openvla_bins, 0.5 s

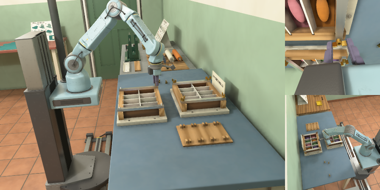R 79 -65 1448, 7 92 39, -25 -36 90, 33. Base. Camera 603, -7 -92 -39

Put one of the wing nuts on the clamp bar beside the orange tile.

129 128 127 128 128 128 155 128 128 128
